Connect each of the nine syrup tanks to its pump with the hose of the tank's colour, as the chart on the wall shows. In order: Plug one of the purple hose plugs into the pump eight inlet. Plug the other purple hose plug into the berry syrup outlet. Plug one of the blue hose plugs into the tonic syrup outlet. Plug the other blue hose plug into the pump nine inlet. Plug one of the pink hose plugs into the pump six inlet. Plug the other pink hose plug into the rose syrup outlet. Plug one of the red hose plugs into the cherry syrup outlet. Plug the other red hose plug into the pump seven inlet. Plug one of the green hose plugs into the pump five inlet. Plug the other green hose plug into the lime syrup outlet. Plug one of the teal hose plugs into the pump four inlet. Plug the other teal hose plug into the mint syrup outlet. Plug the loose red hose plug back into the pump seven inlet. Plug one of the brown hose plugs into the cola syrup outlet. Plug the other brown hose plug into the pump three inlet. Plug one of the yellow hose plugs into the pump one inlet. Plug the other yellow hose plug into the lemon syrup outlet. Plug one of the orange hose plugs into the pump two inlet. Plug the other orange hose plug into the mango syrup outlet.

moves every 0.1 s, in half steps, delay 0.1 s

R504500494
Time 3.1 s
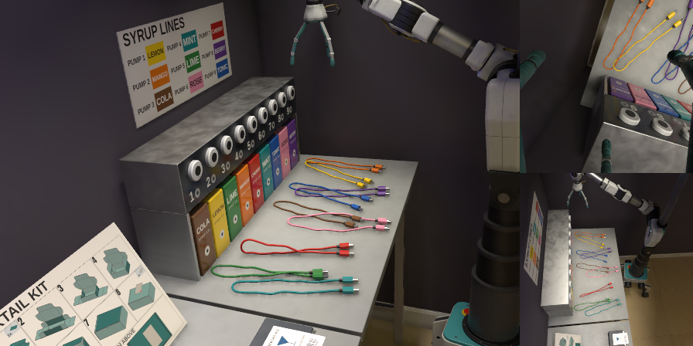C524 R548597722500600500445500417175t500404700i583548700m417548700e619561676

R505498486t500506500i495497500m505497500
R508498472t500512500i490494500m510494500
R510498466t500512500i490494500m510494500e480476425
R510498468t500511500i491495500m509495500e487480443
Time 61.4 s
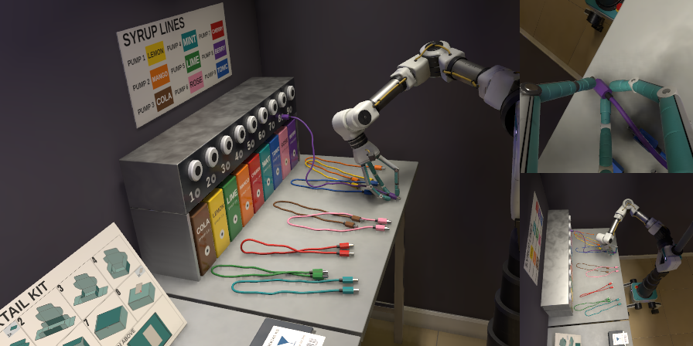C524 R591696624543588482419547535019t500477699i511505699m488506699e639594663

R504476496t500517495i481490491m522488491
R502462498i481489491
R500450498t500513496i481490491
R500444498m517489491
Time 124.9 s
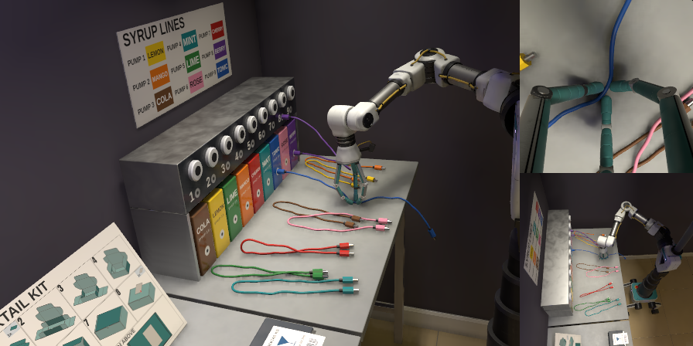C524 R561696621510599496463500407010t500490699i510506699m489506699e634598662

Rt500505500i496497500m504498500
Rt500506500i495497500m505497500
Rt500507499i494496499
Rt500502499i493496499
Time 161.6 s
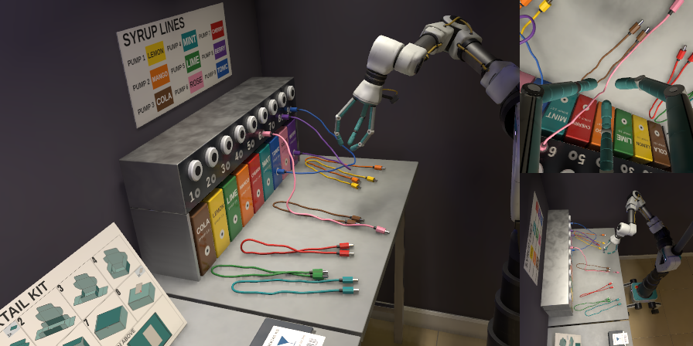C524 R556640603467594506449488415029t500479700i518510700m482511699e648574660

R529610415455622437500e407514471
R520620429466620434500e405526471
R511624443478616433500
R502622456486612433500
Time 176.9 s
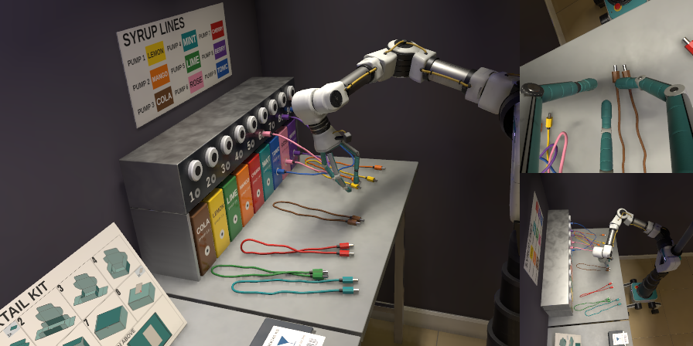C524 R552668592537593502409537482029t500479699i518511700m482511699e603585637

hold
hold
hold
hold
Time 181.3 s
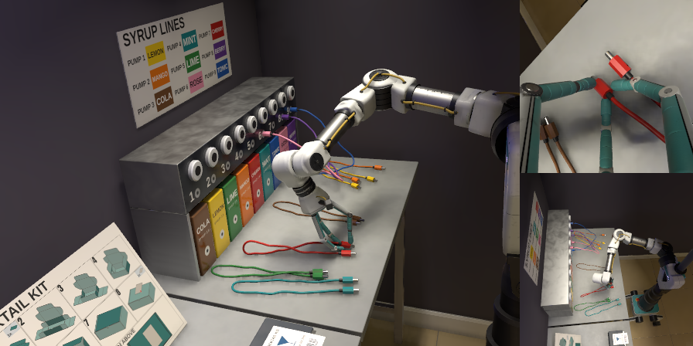C524 R540695556545589499411545501021t500477700i512506699m487507699e580598604

R506504496i500501500m503499501
R506496496t500505499i496499498m503499499
R506488496t500511497i488494495m511496496
R506474496t500517495i480489492m518491492
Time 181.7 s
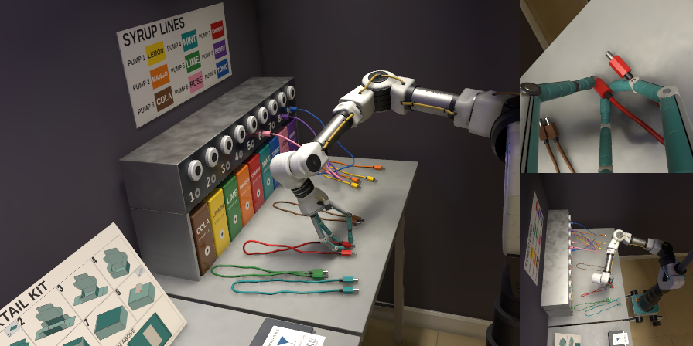C524 R541696556547588499412547501019t500478699i511506699m489506699e579599603

R504462498i479487491m519489491e504478500
R502450498m519489491
R500444498
R500454496i482489492m519491492
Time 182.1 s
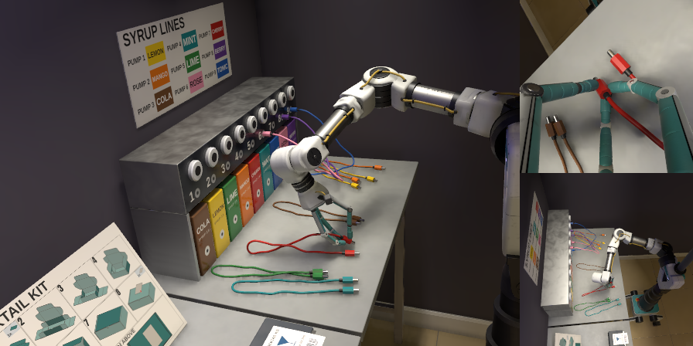C524 R541690556547588499412547501013t500481698i508504698m490505698e580596604

hold
hold
R500494498
hold
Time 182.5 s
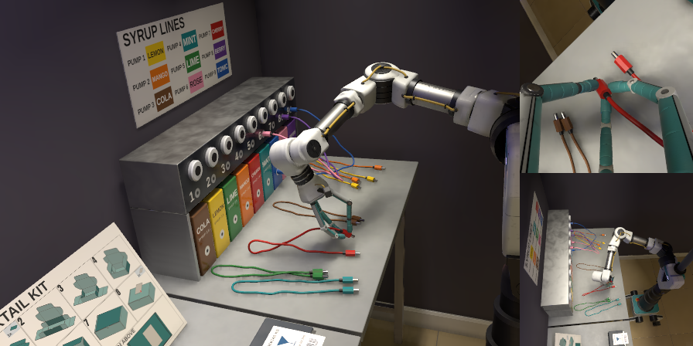C524 R541686556547588499412547501013t500481698i509504698m491505698e581594604

hold
Ri481490491
hold
hold
hold
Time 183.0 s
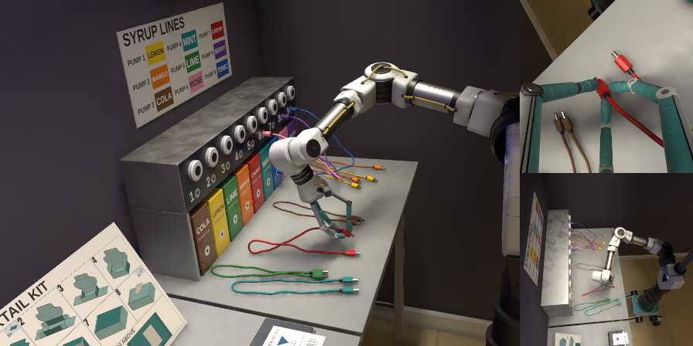C524 R541686556547588499412547501013t500482698i508504698m490505698e581593604

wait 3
R497492514490478501500t500515495i477488489m524489489
R490486532478456501500t500521493i470483484m531485484
R485480553466434502500t500522492i469483483m532484483e517516521
R480478571458422502500
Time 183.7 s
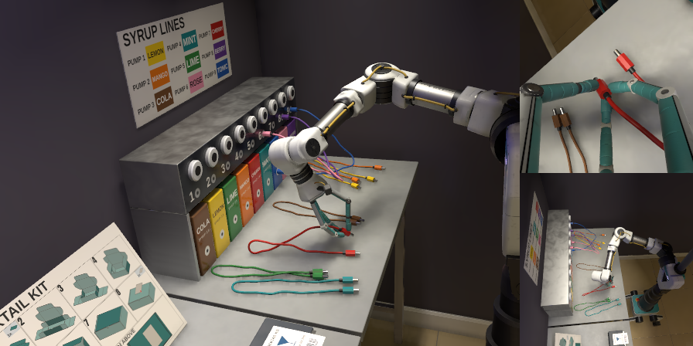C524 R540685558547588499412547492012t500482698i508504698m491505698e581594605

R475476587454414501500i468483483
R473478601454408503500m531483483
R466480614459400512500e528518530
R461480626467394526500e550510545
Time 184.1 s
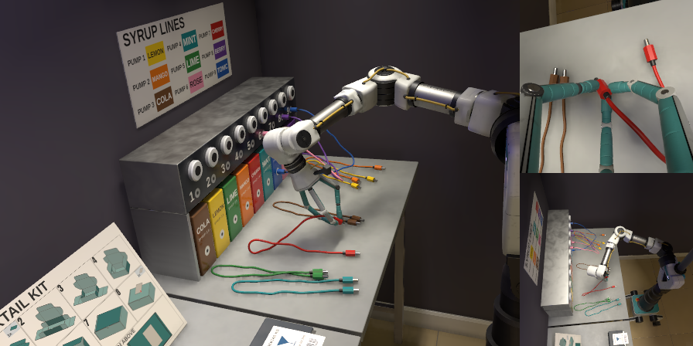C524 R537682570546589499425538446012t500483697i508504698m491505698e584598609

R455482628480386543500e573498558
R449484627493378558500e600502574
R439488619508372569500e614504576
R430492610524370573500e622518575
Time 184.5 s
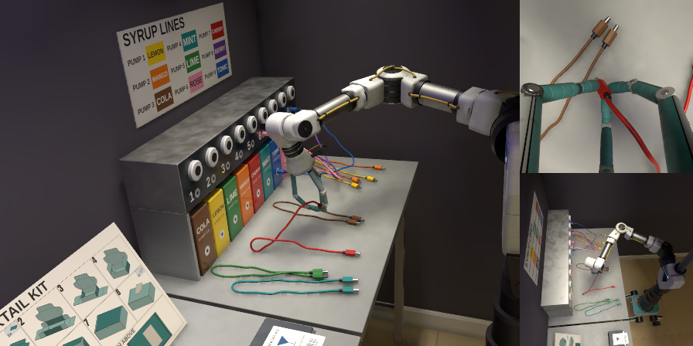C524 R528680590528596507464517408012t500483697i508504698m491505698e594598617

R418498602540370572500e623526567
R413504593554374571500
R411514583568380568500
R418522574579388564500
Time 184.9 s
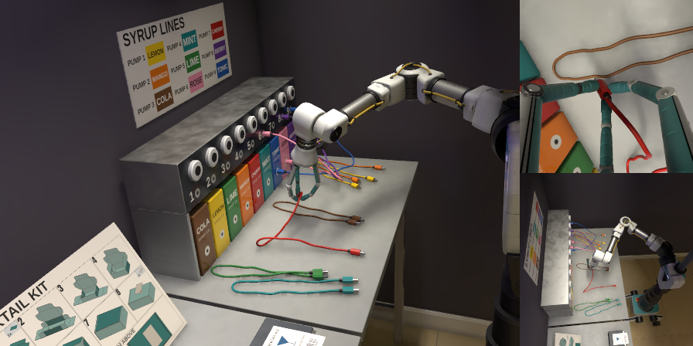C524 R513680609479594525521530407011t500483697i508504698m491505698e611601628

R433528556585402559500
R448532541585416553500
R465532524578432544500t500520493m532484482
R477528515564450534500
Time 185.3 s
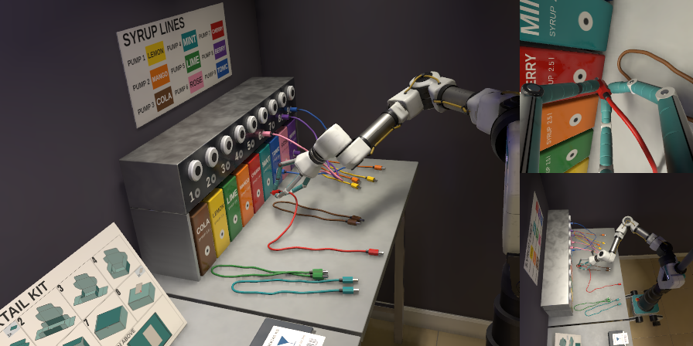C524 R497682621435567536545572448011t500483697i508504698m491505698e625613633

R490522503545466522500
R496512500
hold
hold
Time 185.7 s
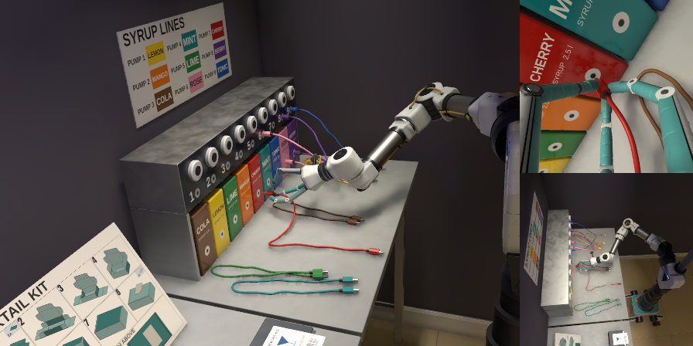C524 R493684624419546536541589481011t500482697i508504698m492505697e630621634

hold
R500498498500500502500
hold
hold
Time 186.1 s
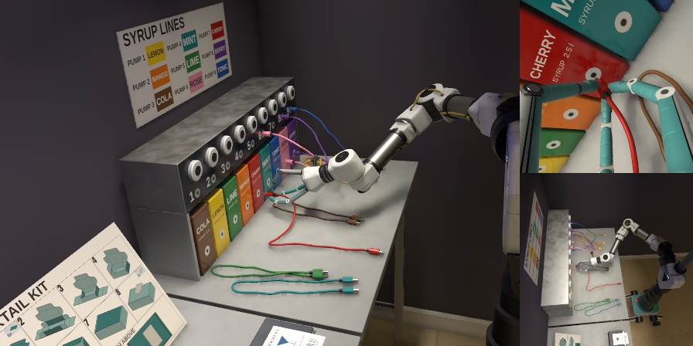C524 R493685624417544535540590483011t500482697i508504698m492505697e630622634

hold
hold
hold
R494498498500502500500
R486498499500506502500
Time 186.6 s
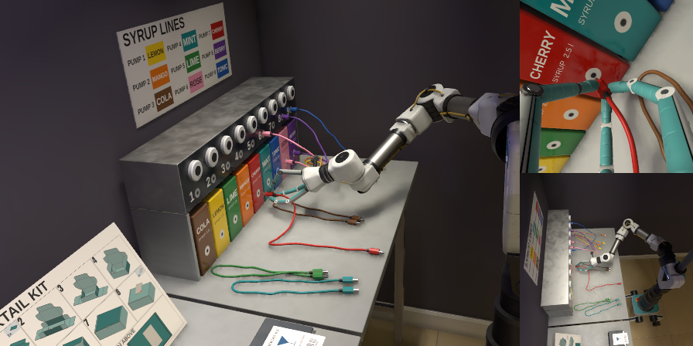C524 R493685624417544535540590482011t500482697i508504698m492505697e630622634

R482496501
R484496503
R488496503
R490496503i467483482m531484483
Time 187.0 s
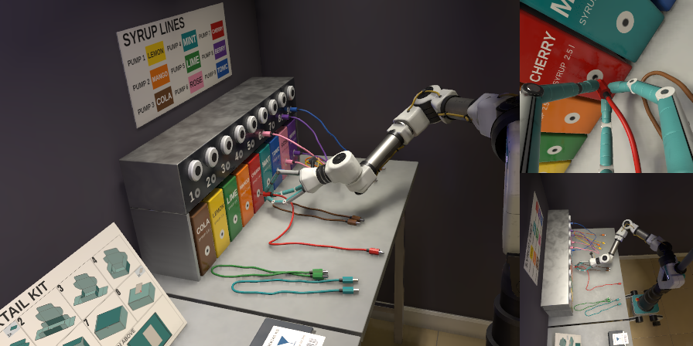C524 R491685624418543537539590481011t500482697i508504698m492505697e628623633

R490498501
R488498501
R488498503
R488496503
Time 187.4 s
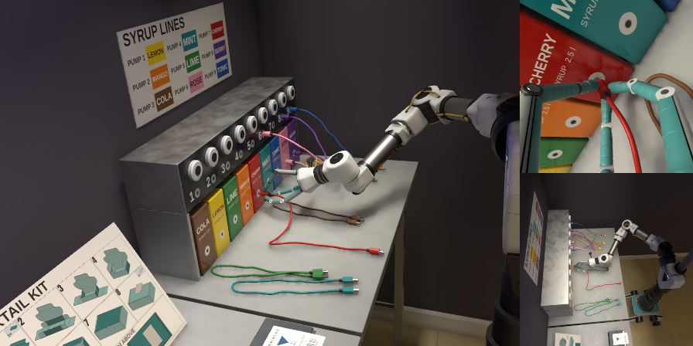C524 R489685625418543537539590481011t500482697i508504698m492505697e626623632

R490496503
R492496504502500500500
hold
hold
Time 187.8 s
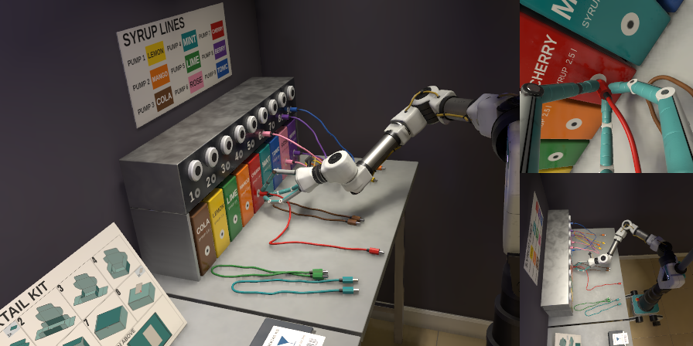C524 R488685626418543537539590481011t500483697i508505698m492506697e625623632

hold
hold
R492498502t500527490i459477474m540478475
R486496505t500529489i457476472m542477473
R482496507
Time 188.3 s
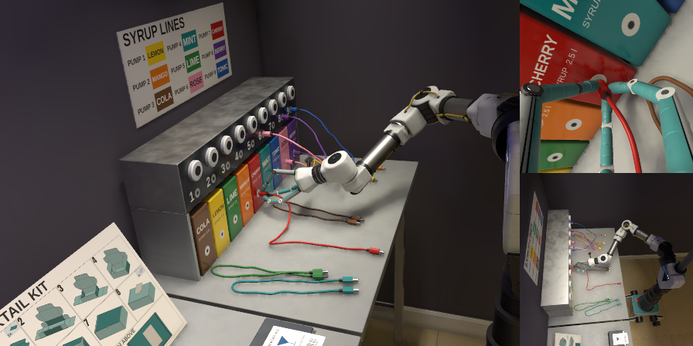C524 R488685626418543538539590482011t500483697i507505698m492505697e625623632

R477496511m542476473
R475498511
R475498513t500527490i457474471
Rt500530487i460474473m539474475
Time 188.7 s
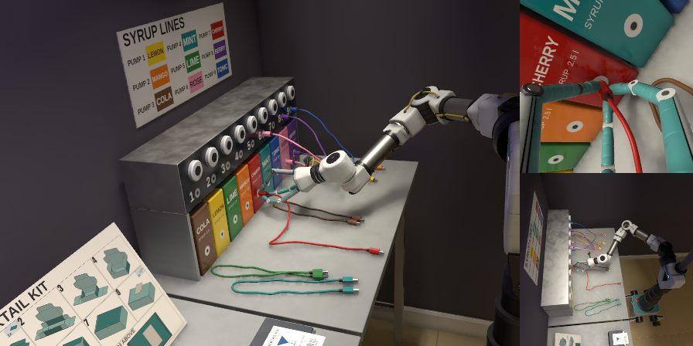C524 R487684626418543538539590482010t500485696i506506698m493507697e624623632

hold
R492498504
R500500498
R504500496
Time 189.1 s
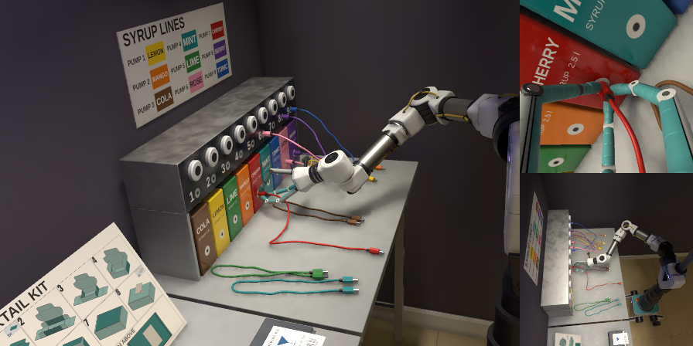C524 R486684627418543538539590482010t500486695i506507698m494508697e624623632

R508500492
hold
hold
Ri459475474m539476476
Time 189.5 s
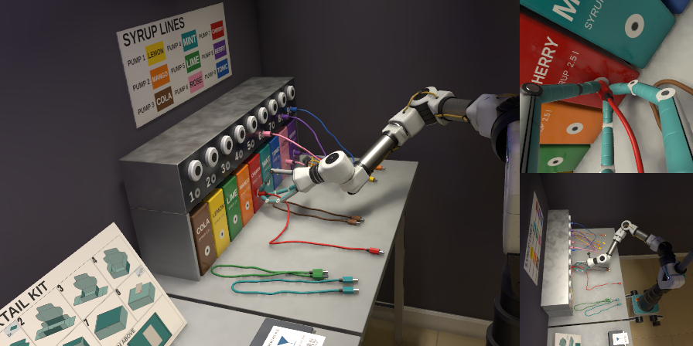C524 R486684627418542538538591482010t500485696i507506698m493507697e624623632

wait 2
R502498496
R500496498t500524491i468481482m530481483
R498496498t500508498i489493496m511493496
Rt500499500i501500500m499500500
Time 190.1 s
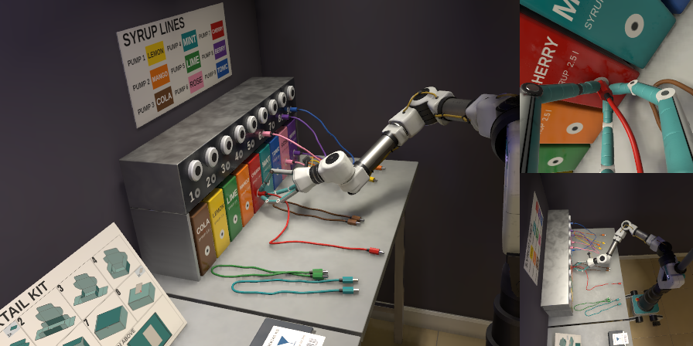C524 R486684627418542538538591482010t500484696i506506698m493507697e624623632

Rt500499500i501500500m499500500
Rt500498500i501500500m499501500
Rt500498500i501500500m499501500
R500498498t500496500i503501500m497501500
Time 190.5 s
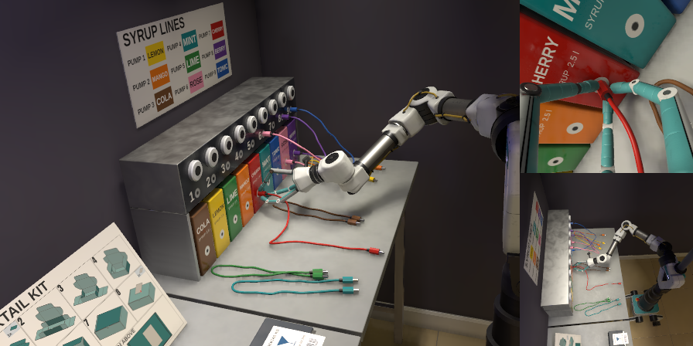C524 R486684627418543538539590482016t500482696i509507699m491508698e624623632

hold
Ri504502500m496502500
Rt500497502i508504500m493503501
R504496496i508504500m492503501
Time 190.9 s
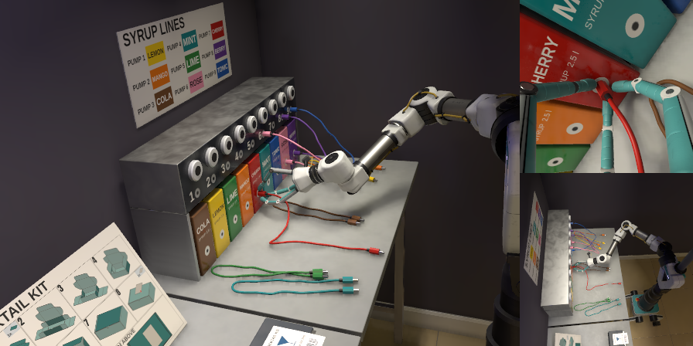C524 R486685627418543538539590482022t500478696i512509699m488509698e624623632

R519488489t500497503e512490505
R533478482
R554466473
R570458464498500500500t500501500i501500500
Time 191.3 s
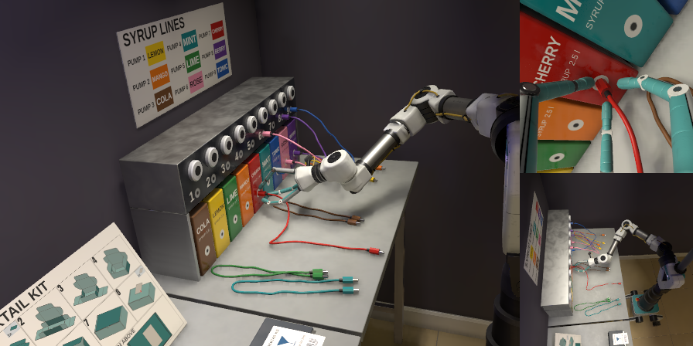C524 R488684626418543538539590482035t500475699i520513699m480512699e625622632

R584448459488506503500m499500500
R595440453474514507500t500502500i499498500m501498500
R597426453450528503500t500503499i496497499m504497499
R593414453428540498500t500515496i481489494m519489494
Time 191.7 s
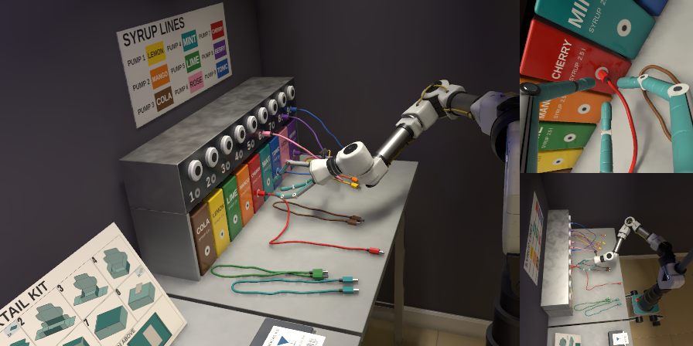C524 R501676620418544537536589473033t500477699i520512699m480511699e635620635

R583404454410552491500t500501500i500500501m501500500e548436509
R577398452401560485500t500512497i486492496m514492496e524424503
R582390436399570478500t500493503i509505504m490505504e504416500
R593388417399580474500t500495502
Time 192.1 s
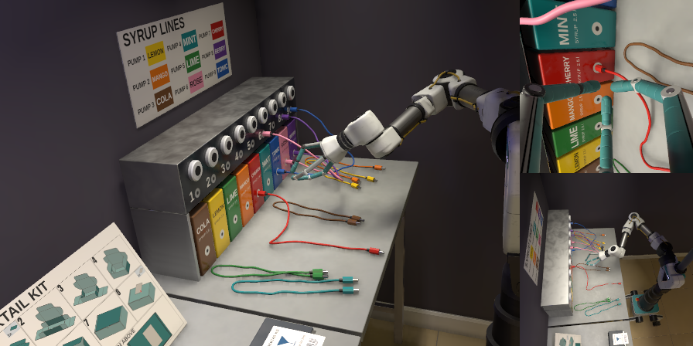C524 R515663614430564533525565428008t500487697i508505696m493505696e643612636

R606398388404590469500
R614414364410600465500e453416487
R613442344418608459500e431416480
R605468337426614454500e415424473
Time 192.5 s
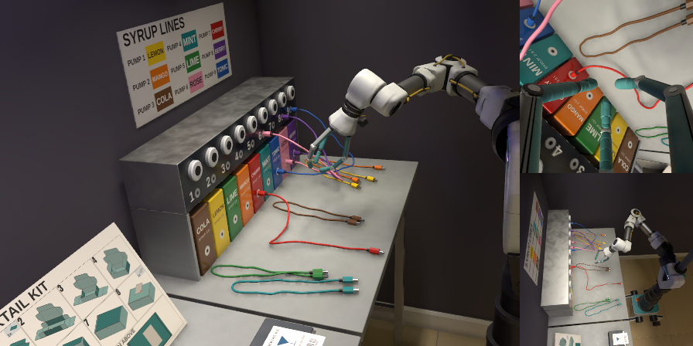C524 R532650597454587520490518402028t500479699i518510700m482510700e639600635

R587498338435620450500e402436467
R566526345445624445500e394454464
R546560360457626442500
R529588375467624440500
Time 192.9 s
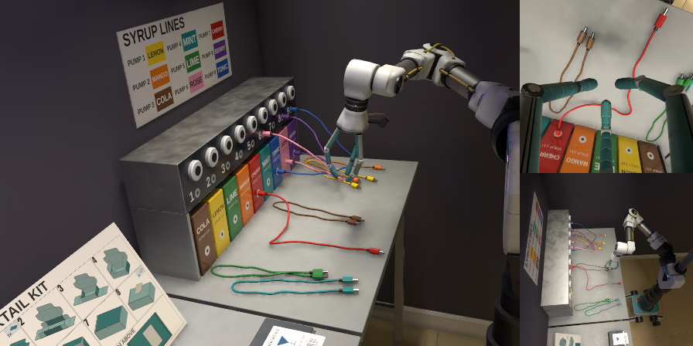C524 R548651573487599506434496425029t500479699i518510700m482510700e626589631

R513610401477622439500
R504620424487618439500e406538465
R499614450497612442500
R496600468507606448500
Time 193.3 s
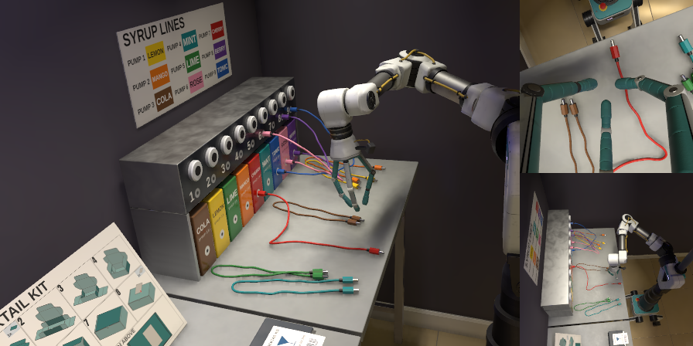C524 R552667557520598491404518478029t500479699i518510700m482510700e608590624

R495574480516598461500
R497550488521588473500
R498528492519562485500
hold
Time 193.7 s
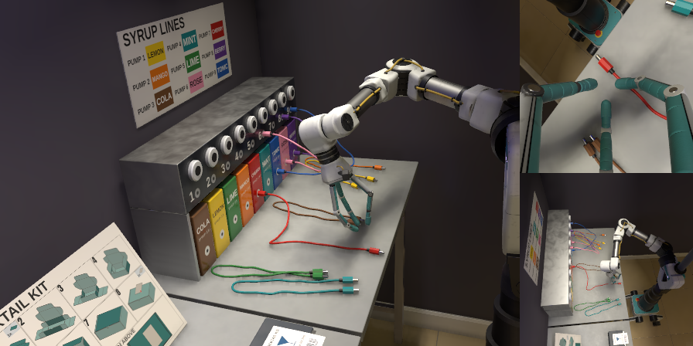C524 R553679553534593484412537529029t500479699i518510700m482510700e599595620

R502504496506516498500
hold
hold
hold
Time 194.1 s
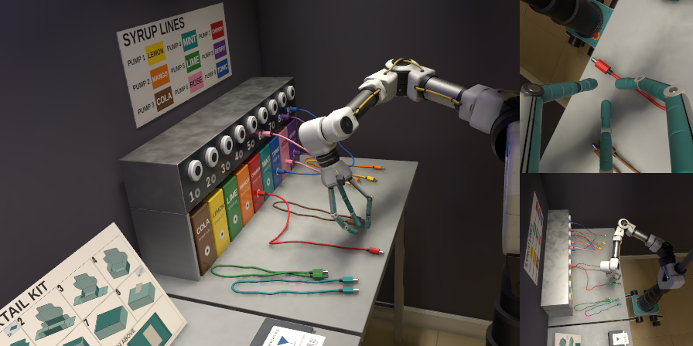C524 R553680553534593484417538540029t500479699i518510700m482510700e599595620

R511518487500502500500
R521538477500506500500
R530556468500508500500e504522508
R532560466500508502500
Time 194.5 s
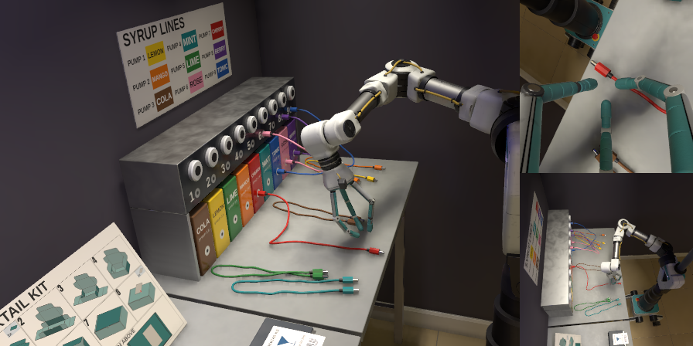C524 R554683551534593483417538542029t500479699i518510700m482510700e599596620

R526556471500506502500
R515546481
R509540490
R504534494
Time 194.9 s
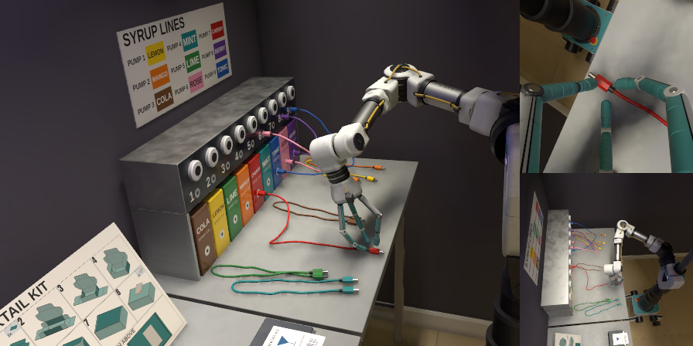C524 R558692547533593482418537544029t500479699i518510700m482510700e598599620

R504522494
R508512492
R513508491
R515508489500500498500t500502501i497498500m503499500
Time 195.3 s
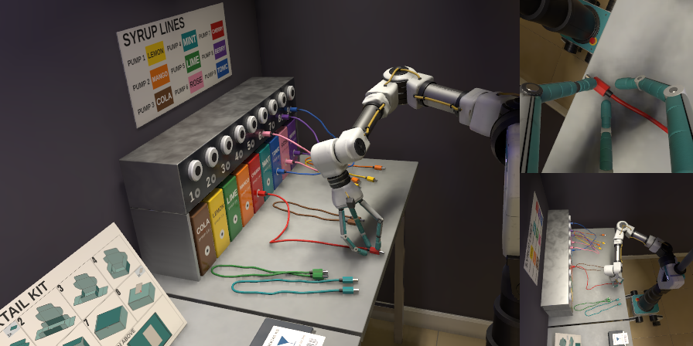C524 R558695547533593482418537544030t500478699i518510700m482510700e598601620

R512510493495500490500t500500501i495497500m505498500
R508512494491500481500t500499500i495497500m505498500
R504512496491502483500t500499500i495497500m505497500
Ri495497500m504497500
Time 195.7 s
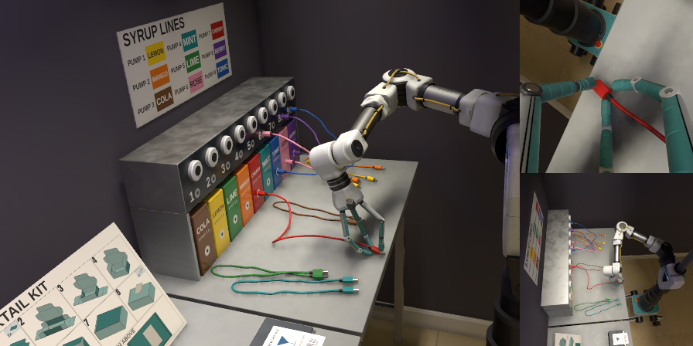C524 R560695546537591480420542543023t500477700i513507700m486508699e597603620

R504506496496500494500t500501500i495498500m499501500
R504502496t500502500i498500500m502501500
R504496496t500508498i492497497m509496497
R504488496500500500500t500515495i485492493m517491493
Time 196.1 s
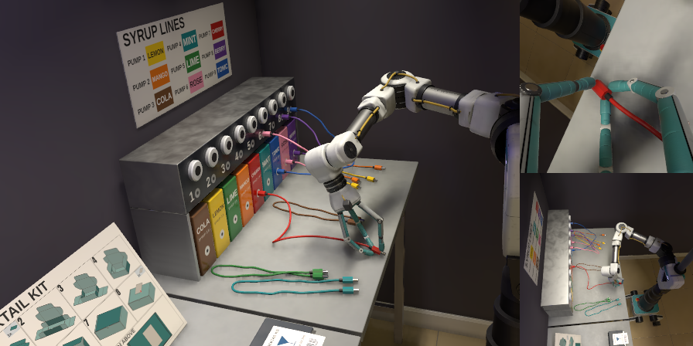C524 R560696546541588477423547542019t500476700i510504700m488506699e596604620

R504474496t500517494i480489490m521488491
R502462498t500515495
R502450498t500512497i480490491e510468503
R502446498e508470500
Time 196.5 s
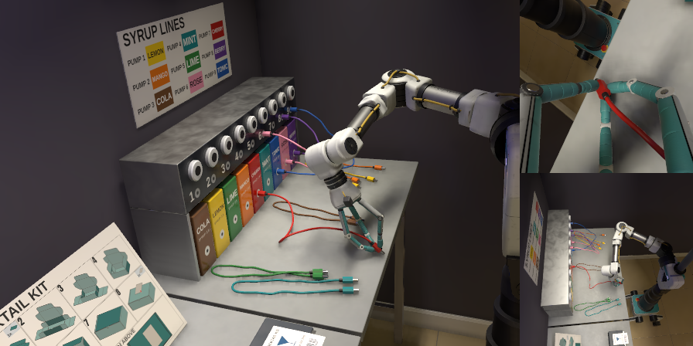C524 R560692546541588477422547542012t500482697i508504698m491504698e597603620

R500454498t500511497
Ri482490492m519490492
hold
hold
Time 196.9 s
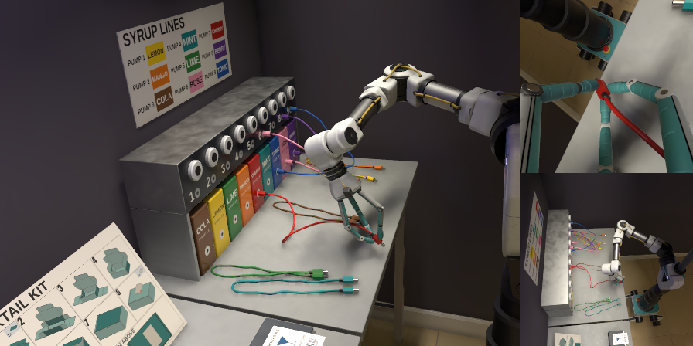C524 R560686546541588477422547542012t500482698i507503698m491504698e598599620

hold
hold
hold
R502498496
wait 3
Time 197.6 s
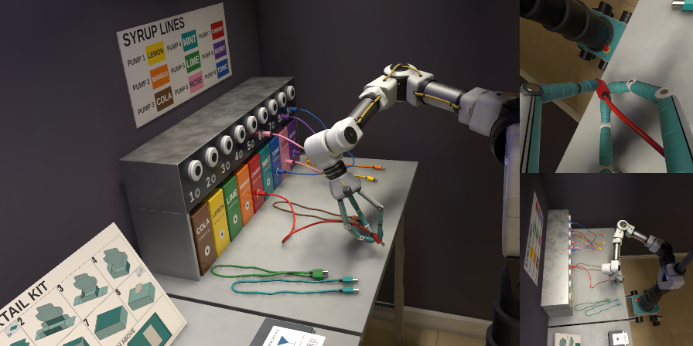C524 R560686546541588477423547542012t500481698i507503698m491504698e598599620

Ri481491492
hold
R500492500498494502500t500516495i475488488m525487488
R502474506488474507500t500522493i469484484m531484484
R503450516479452513500t500522492i469484483m532483483
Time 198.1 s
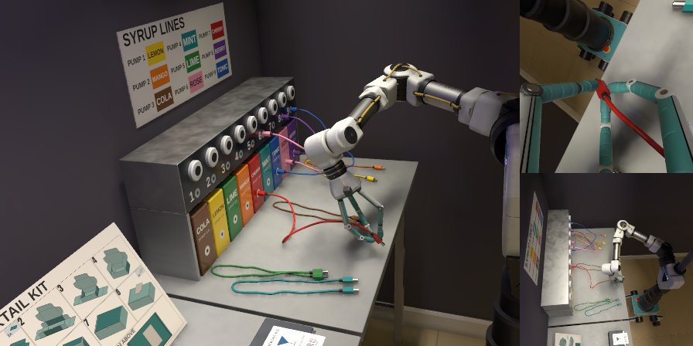C524 R560685546541588477422547541011t500482698i507503698m491504698e598599620

R504428530469434518500
R506410542469422522500
R507396556474414531500t500520493
R510386573486408539500e569462528
